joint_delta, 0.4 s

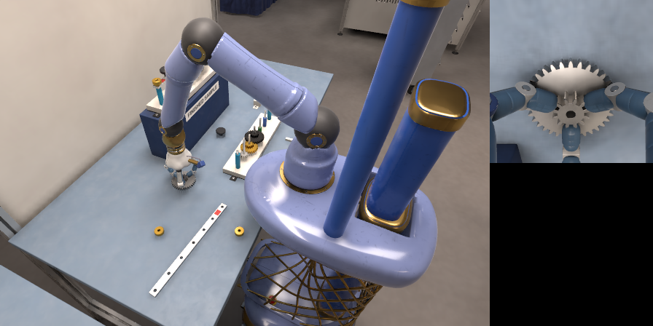R joints -17 48 -9 111 19 22 -69, 481 72 12, 0 0 -100, 46 89 0, 28, tips 0 -23 132, 19 10 132, -19 11 132. Torso joints 590. Base. Camera -44 604 822, 32 -62 -71, -89 -45 0

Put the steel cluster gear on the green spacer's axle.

R498481495508495511502485t500508496i487493492m513493492 B500500500
